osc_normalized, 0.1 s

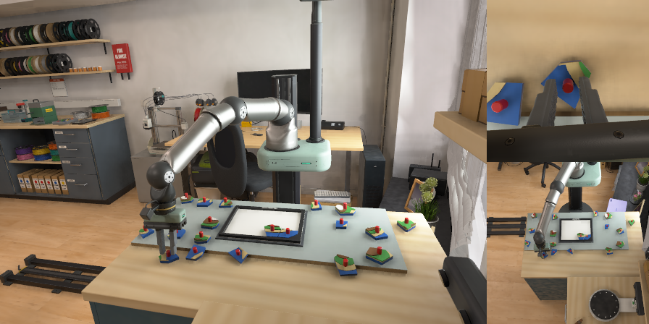R 734 -254 30, 12 0 -99, 5 -100 0, 24. Base. Camera 1441 170 544, -92 -24 -31, -23 97 -6

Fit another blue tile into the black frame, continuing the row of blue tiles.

[0.002, 0.000, -0.007, 0.000, 0.000, 0.000, 0.57, 0.000, 0.000, 0.000]
